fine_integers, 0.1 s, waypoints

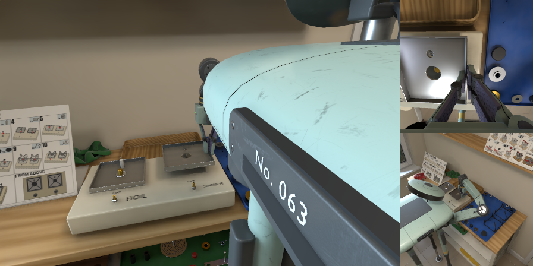R 551 120 121, 0 5 -100, 5 -100 -5, 3. Base. Camera -74 233 443, 91 -13 -39, -15 -99 -4
55079,11979,12118,-30928,-767,-33,266,0,0,0

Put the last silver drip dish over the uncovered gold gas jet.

55053,11809,11369,-30862,-758,-118,0,27,1,0
